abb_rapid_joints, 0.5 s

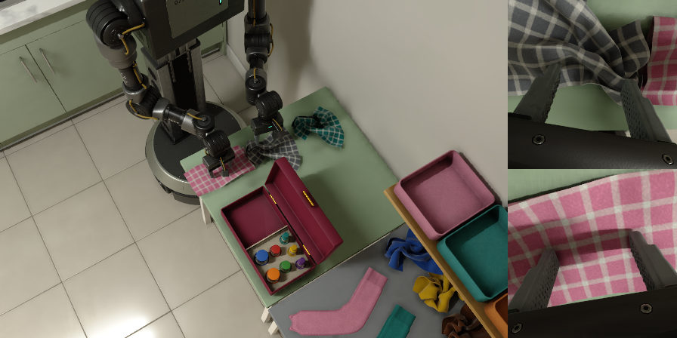R joints 3 1 -31 91 36 -91 0, 401 -134 21, 5 0 -100, -8 -100 0, 70. L joints 7 -1 -39 96 37 -96 -14, 422 65 79, 11 -8 -99, -29 -96 5, 60. Torso joints 915. Base. Camera 1045 -541 1753, -30 27 -91, 61 79 3
T_ROB_R: MoveAbsJ [2.6,0.6,-31.2,91.0,35.6,-90.5,0.3], vmax, fine, tool0;
T_ROB_R: g_MoveTo 70.4;
T_ROB_L: MoveAbsJ [7.3,-1.3,-38.9,96.0,36.6,-95.6,-13.9], vmax, fine, tool0;
T_ROB_L: g_MoveTo 60.0;
Set_torso [915.1];
Set_base [0.0,0.0,0.0];

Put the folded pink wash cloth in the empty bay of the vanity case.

T_ROB_R: MoveAbsJ [2.2,-0.2,-29.9,89.4,35.1,-88.6,-0.4], vmax, fine, tool0;
T_ROB_L: MoveAbsJ [7.3,-1.4,-38.8,95.9,36.6,-95.6,-13.9], vmax, fine, tool0;
